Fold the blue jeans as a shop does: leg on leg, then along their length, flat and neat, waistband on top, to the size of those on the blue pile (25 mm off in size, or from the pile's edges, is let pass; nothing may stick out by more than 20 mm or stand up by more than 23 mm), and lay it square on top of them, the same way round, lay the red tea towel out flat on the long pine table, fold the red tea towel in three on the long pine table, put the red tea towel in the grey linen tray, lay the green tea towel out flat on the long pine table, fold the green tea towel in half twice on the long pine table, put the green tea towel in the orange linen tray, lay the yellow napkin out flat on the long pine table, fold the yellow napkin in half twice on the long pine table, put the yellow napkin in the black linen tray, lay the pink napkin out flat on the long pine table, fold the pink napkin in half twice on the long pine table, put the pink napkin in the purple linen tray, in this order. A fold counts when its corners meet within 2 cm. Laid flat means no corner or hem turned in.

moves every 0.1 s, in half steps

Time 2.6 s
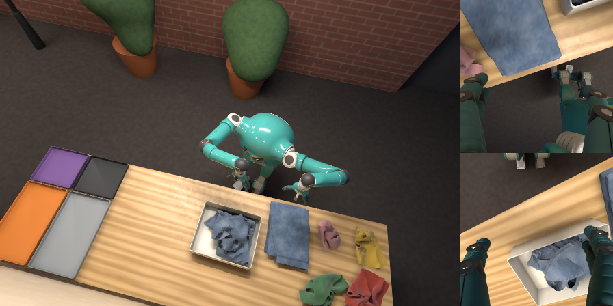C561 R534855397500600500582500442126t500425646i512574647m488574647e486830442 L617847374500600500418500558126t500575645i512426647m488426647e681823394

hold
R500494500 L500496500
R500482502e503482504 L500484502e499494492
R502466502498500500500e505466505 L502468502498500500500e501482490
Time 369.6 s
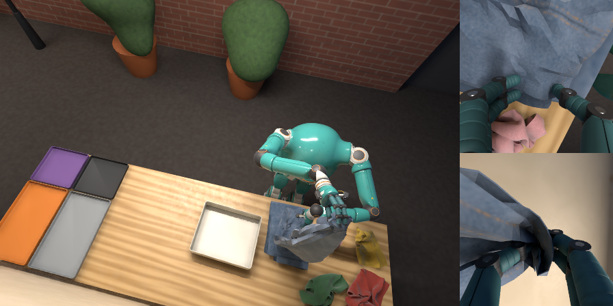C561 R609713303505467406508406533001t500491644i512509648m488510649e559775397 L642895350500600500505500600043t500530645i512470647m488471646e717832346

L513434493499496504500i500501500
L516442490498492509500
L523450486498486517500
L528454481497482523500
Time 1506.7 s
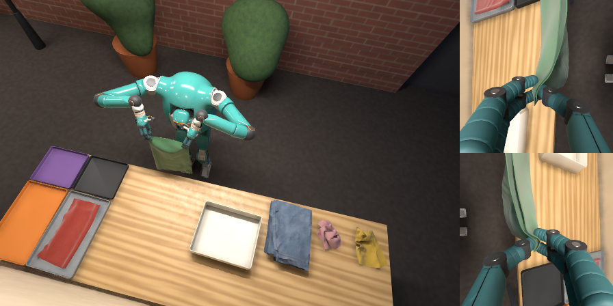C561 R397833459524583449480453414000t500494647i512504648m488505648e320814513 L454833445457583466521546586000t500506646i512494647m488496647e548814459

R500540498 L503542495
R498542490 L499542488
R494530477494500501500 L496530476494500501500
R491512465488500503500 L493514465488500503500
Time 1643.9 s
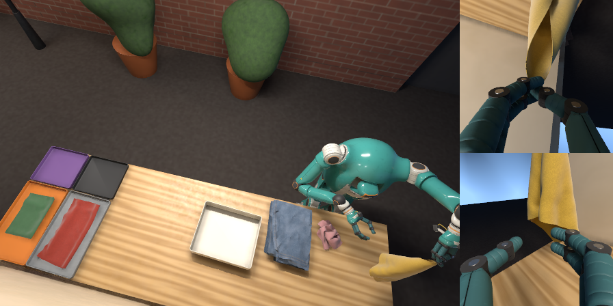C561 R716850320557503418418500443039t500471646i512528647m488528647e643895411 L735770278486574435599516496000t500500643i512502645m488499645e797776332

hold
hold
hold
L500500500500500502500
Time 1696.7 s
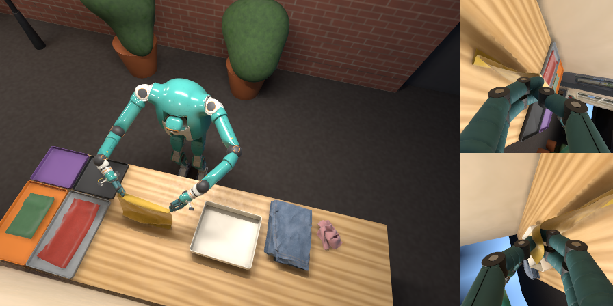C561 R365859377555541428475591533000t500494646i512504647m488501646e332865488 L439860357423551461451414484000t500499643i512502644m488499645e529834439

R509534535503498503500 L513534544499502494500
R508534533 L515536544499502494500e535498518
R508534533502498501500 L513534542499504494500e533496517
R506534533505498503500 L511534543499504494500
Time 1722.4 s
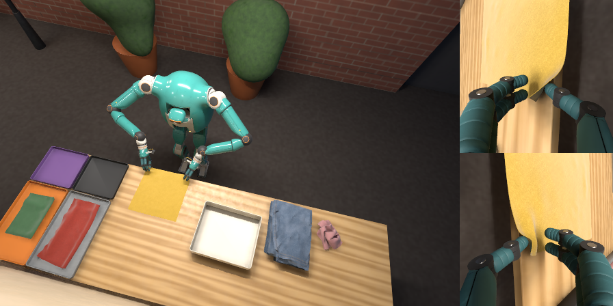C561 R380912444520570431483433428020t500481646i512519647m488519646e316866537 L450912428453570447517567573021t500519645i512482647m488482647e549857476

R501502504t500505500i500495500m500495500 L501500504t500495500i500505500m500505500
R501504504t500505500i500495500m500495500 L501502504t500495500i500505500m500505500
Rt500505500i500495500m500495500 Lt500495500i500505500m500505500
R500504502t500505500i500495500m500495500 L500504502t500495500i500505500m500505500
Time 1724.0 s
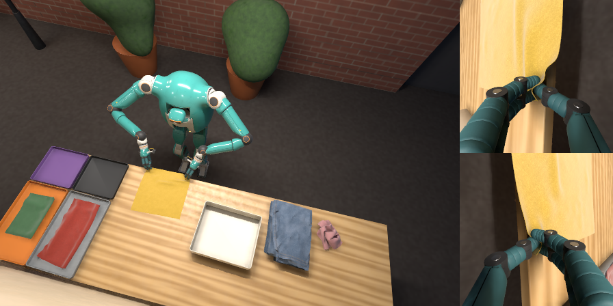C561 R381914446520570431483433428000t500496646i512500646m488506647e316867539 L450914430453570447517567573000t500505646i512497647m488495647e550858477

hold
hold
R500490498 L500490500
R500478498 L498480499
R500464498502500501500 L497464495502500500500
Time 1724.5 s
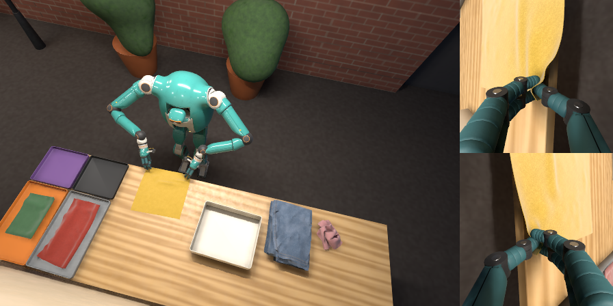C561 R381912446520570431483433428000t500496646i512500646m488506647e316866538 L450912430452570447517567572000t500505646i512497647m488495647e550857477

R497452497504500501500 L497452495504500499500
R497438495504500499500 L499440494504500499500
R499430496506500499500 L503434497506500499500
R501428498508500498500 L504428499506500499500
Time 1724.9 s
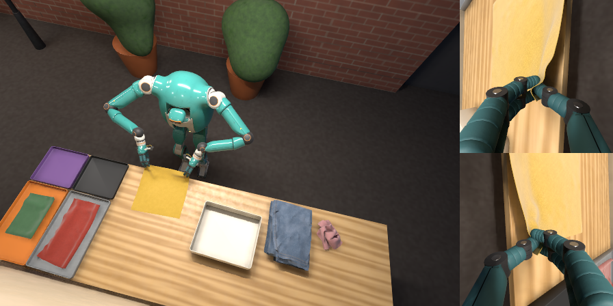C561 R380899445520572433483436425000t500496646i512500646m488506647e313858534 L450900429453572449517564575000t500505646i512497647m488495647e550848473

R504428499506500499500 L501424504506500499500
R503428503506500499500 L499422506508500498500
R501424506506500499500 L499420504508502498500
R504424507508500498500 L499420506506502499500
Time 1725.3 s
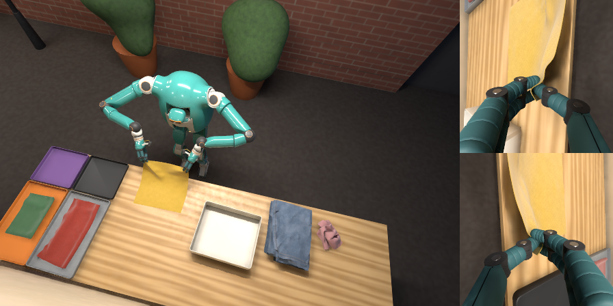C561 R381883446520575437482439423000t500496646i512500646m488506647e310848529 L450883430454575453518560578000t500505645i512497647m488495647e551836469

R504426507508500498500 L500420508506500499500
R504424509506500499500 L500424510506500499500
R504424509506500499500 L501426512508500498500
R504424509508500498500 L501426512508500498500
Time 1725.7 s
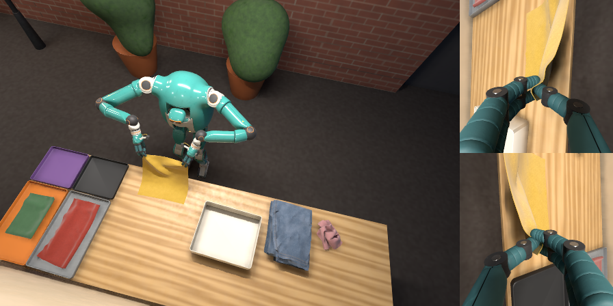C561 R382867448521577440481443420000t500496646i512500646m488506647e309838524 L450866432454577456519557580000t500505645i512497647m488495647e551826468

R501426512508500498500 L499426513506500499500
R502428518506500499500 L502428516506500499500e495450497
R503430522506500499500 L505428521508500498500e498450500
R506428523508500498500 L506428523508500498500e497456503
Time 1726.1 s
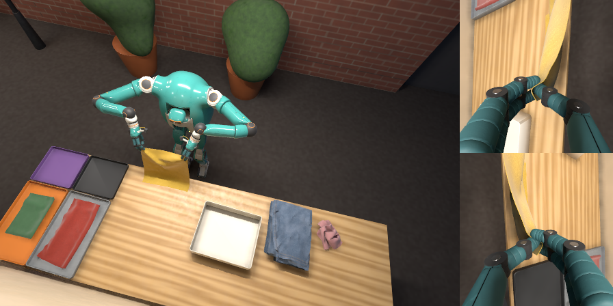C561 R382851452522580444481447417000t500496646i512500646m488506647e309829521 L451850436455580460520552583000t500505645i512497647m488495647e550815467

R508428525508500498500 L507432521506500499500
R506438525506500499500 L507442519506500499500
R503454522506500499500 L504456518508500498500
R502464516506500499500 L504466516
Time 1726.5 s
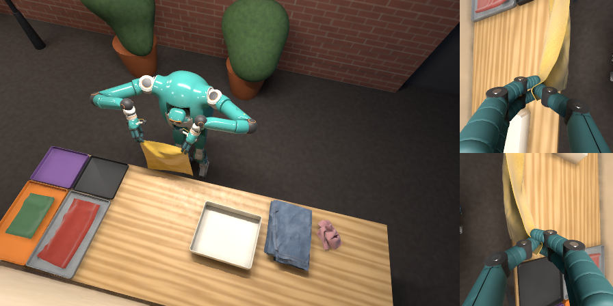C561 R384838457523582448480452415000t500496646i512500646m488506647e310820520 L452837440456582464520548585000t500504645i512497647m488495647e550809468

R502476510 L505478511504500499500
R501488506 L504488507
R500496502
hold
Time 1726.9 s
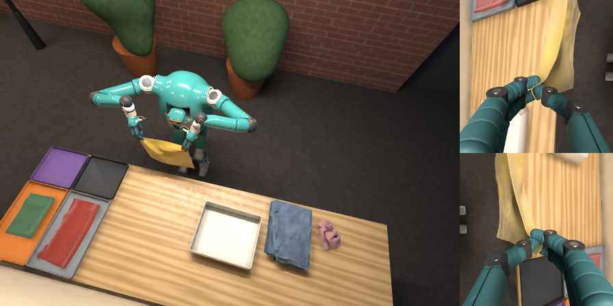C561 R384834459523583449480453414000t500496646i512500646m488506647e310818519 L453834442457583465520547586000t500504645i512497647m488495647e550807468

hold
hold
hold
hold
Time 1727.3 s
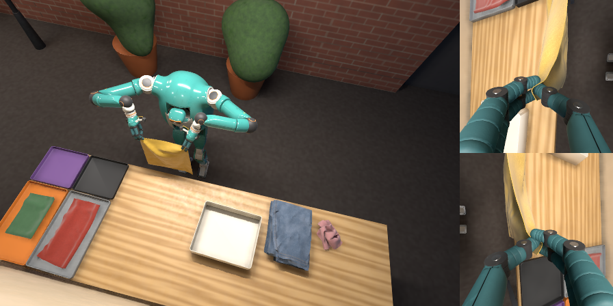C561 R384834459523583449480453414000t500496646i512500646m488506647e310818519 L453834442457583465520547586000t500504645i512497647m488495647e550807468

hold
hold
hold
hold
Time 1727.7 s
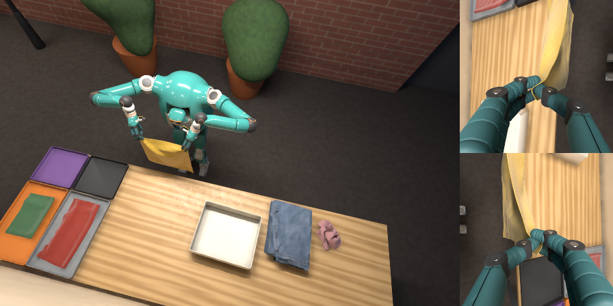C561 R384834459523583449480453414000t500496646i512500646m488506647e310818519 L453834442457583465520547586000t500504645i512497647m488495647e550807468

hold
hold
hold
hold
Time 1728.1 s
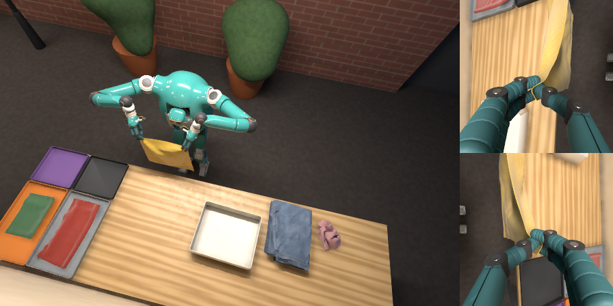C561 R384834459523583449480453414000t500496646i512500646m488506647e310818519 L453834442457583465520547586000t500504645i512497647m488495647e550807468

hold
hold
hold
hold
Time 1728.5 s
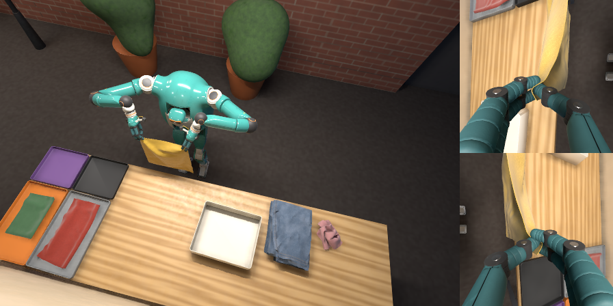C561 R384834459523583449480453414000t500496646i512500646m488506647e310818519 L453834442457583465520547586000t500504645i512497647m488495647e550807468

hold
hold
hold
hold
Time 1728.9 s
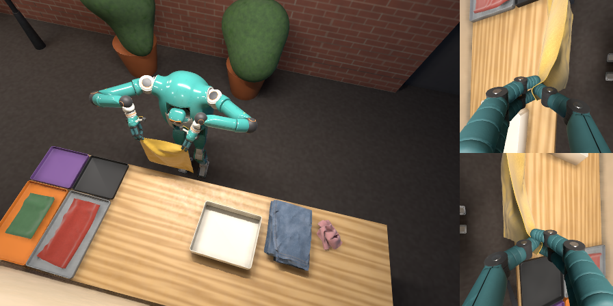C561 R384834459523583449480453414000t500496646i512500646m488506647e310818519 L453834442457583465520547586000t500504645i512497647m488495647e550807468

hold
hold
hold
hold
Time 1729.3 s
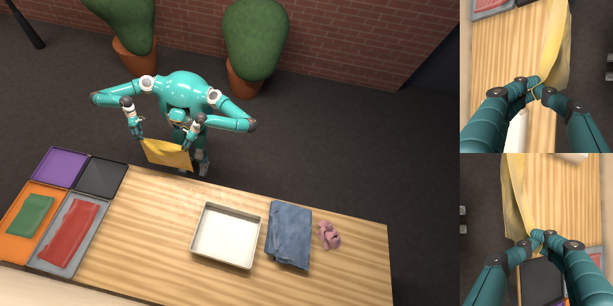C561 R384834459523583449480453414000t500496646i512500646m488506647e310818519 L453834442457583465520547586000t500504645i512497647m488495647e550807468

hold
hold
hold
L500502500
R500508498 L500510500
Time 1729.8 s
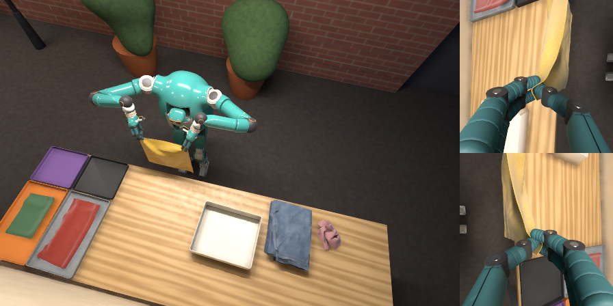C561 R384834459523583449480453414000t500496646i512500646m488506647e310818519 L453834442457583465520547586000t500504645i512497647m488495647e550807468

R499518496 L500518500498500500500
R501530498498500500500 L498530500
R501538498 L500538498496500501500
R499544496496500501500 L499542496496500501500
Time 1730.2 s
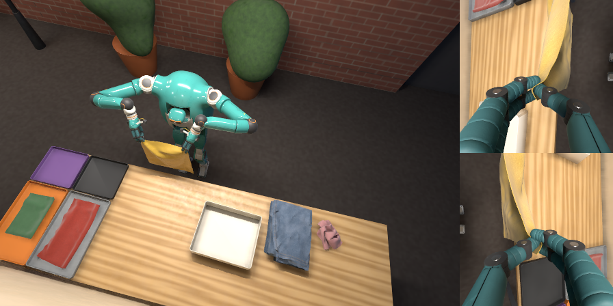C561 R384840458523583448480452414000t500496646i512500646m488506647e310821520 L453840442456582464520548585000t500504645i512497647m488495647e551810469

R496544493496500501500 L501542494496500501500
R495536487496500501500 L499534486496500501500
R495524481494500501500 L497524478496500501500
R492516467 L492516467496500501500
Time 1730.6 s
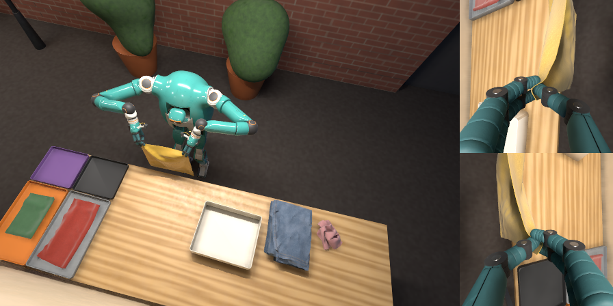C561 R383848455522581446481449416000t500496646i512500646m488506647e309826522 L452848439456581461520551584000t500504645i512497647m488495647e551814469

R491512455496500501500 L487512456496500501500
R490510443496500501500 L487510446496500501500
R489508437494500501500 L487510439494500501500
R487510435 L486510440494500501500
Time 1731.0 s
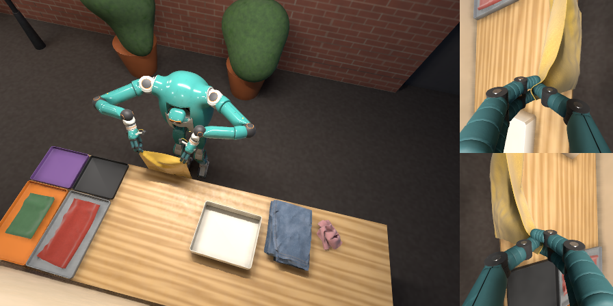C561 R381850443522579443481447418000t500496646i512500646m488506647e311829518 L450850428455579459520553582000t500504645i512498646m488495647e548818465

R486512440496500501500 L486510444
R487516446494500501500 L487514447496500501500
R488518451 L488518449494500501500
R487522456494502501500 L490522451494498501500
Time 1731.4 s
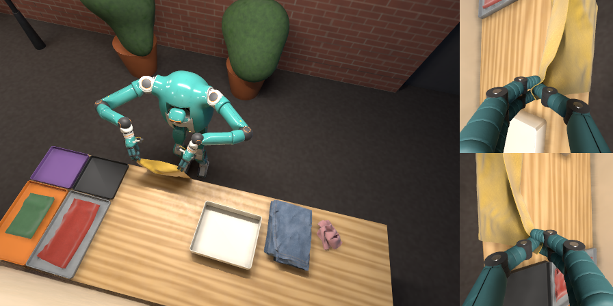C561 R378854431522578441482444419000t500496646i512500646m488505647e314832514 L447853416455578457519556581000t500505645i512498646m488495647e544821462

R485520454 L488522451494500501500
R485522456494500501500 L489524453494500501500
R488524458 L489526455494500501500
R488526458496500501500 L489526455
